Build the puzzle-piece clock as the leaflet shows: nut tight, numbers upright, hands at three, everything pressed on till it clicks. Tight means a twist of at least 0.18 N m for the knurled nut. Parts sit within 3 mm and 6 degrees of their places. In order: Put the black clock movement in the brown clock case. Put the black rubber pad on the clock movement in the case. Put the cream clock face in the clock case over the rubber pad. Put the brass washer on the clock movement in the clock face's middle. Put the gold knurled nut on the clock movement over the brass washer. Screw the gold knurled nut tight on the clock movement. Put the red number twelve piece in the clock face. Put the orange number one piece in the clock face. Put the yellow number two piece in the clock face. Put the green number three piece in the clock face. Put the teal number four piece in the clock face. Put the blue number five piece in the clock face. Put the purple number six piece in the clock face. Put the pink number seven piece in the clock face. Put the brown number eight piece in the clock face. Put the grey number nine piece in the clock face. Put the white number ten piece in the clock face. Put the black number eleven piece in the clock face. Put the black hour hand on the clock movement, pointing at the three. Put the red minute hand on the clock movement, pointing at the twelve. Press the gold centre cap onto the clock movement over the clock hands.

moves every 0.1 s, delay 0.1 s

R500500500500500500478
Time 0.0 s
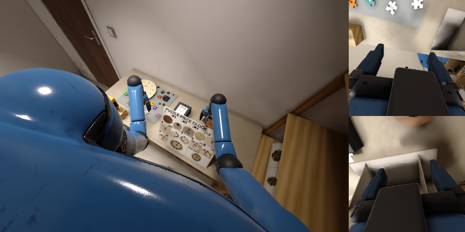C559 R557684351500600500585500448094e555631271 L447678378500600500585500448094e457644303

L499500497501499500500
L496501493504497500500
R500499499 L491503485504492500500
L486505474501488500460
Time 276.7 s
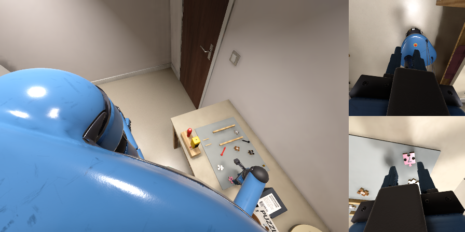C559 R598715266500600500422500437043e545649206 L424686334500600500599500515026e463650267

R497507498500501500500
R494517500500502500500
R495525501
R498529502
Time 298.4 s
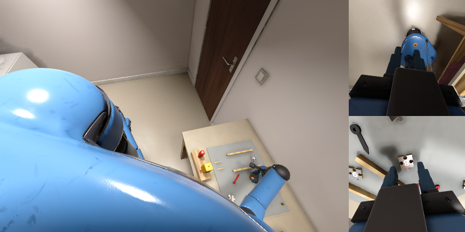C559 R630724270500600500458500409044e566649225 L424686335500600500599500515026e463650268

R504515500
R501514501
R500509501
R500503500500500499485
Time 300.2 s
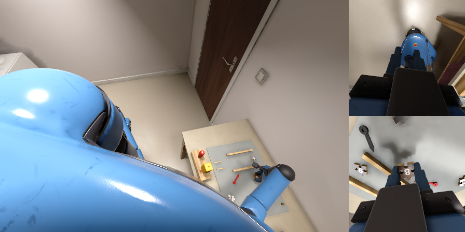C559 R631716270500600500459501409032e566649225 L424686335500600500599500515026e463650268

R508475474500515500500
R512488460500522500500
R514496451500527501500
R515499448500529500500
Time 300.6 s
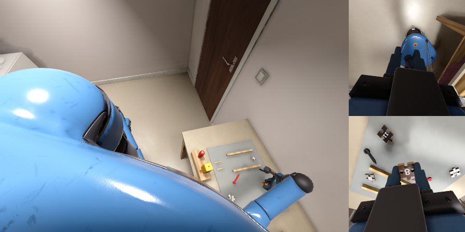C559 R636707256500600501436500423032e564649221 L424686335500600500599500515026e463650268

R516501447499530500500
R516501447499530500500
R515500449499529500500
R515500449499530500500
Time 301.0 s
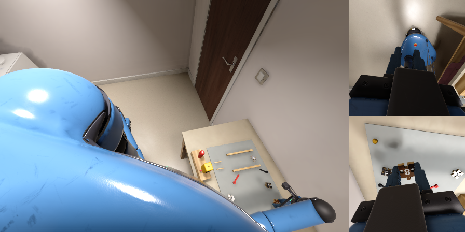C559 R642707233500600501409500459032e564650218 L424686335500600500599500515026e463650268

R516500449499530500500
R516500449499530500500
R517500448499530500500
R518500447499530500500
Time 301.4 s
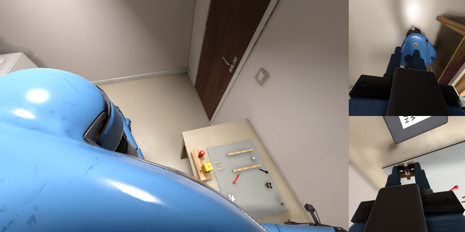C559 R649707211499600501400499504032e568649215 L424686335500600500599500515026e463650268

R518500447499530499500
R517501447499530500500
R515501446499529500500
R512501446499529500500
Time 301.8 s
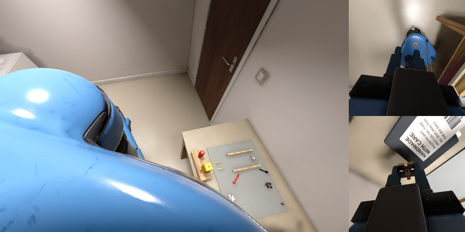C559 R656707187499600501412499548032e578646209 L424686335500600500599500515026e463650268

R505501446500529500500
R500499446499529499500
R494499446499528500500
R492500446499527500500
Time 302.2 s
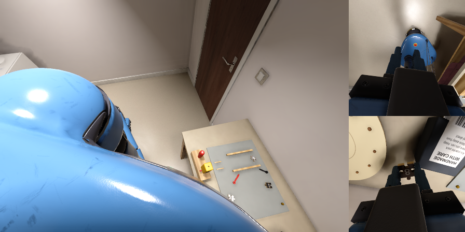C559 R658708163500600501442499581032e586642200 L424686335500600500599500515026e462650268

R491500449499526500500
R491501455500523500500
R494506469500516500500
R497512483499509500500
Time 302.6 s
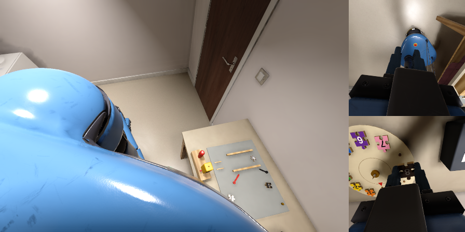C559 R654709142500600501475499597032e590638189 L424686335500600500599500515026e463650268

R498520493
R500525499
R500521501
R500513501
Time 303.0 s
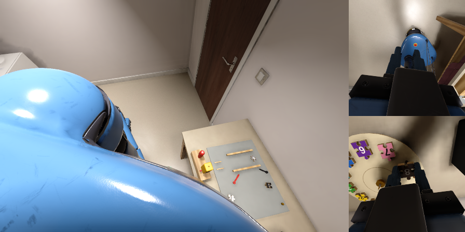C559 R653718139500600501480499598032e592635185 L424686335500600500599500515026e463650268

hold
R500501500
hold
hold
R501507499500501500490
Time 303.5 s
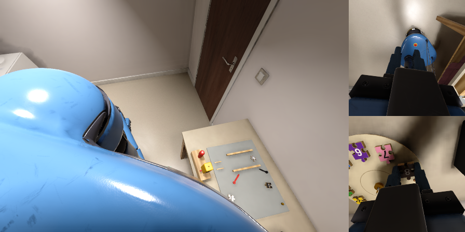C559 R653720139500600500480500598032e593635185 L424686335500600500599500515026e463650268

R501514498500501500490
R501514498500500500490
R502511499
R501508500
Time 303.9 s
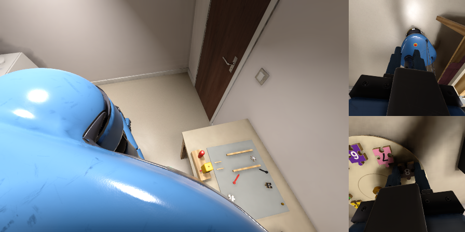C559 R653725139500600500481500598032e596632182 L424686335500600500599500515026e463650268

R500509500
hold
hold
R501504500
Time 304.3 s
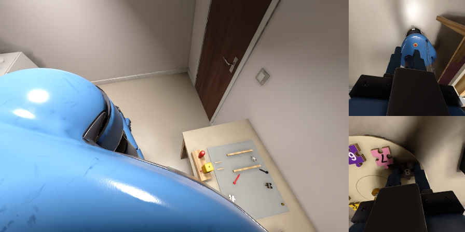C559 R655726138500600500481500598031e599630180 L425686334500600500599500515026e464650268

R501503500500500500514
R501503499500500500510
hold
hold
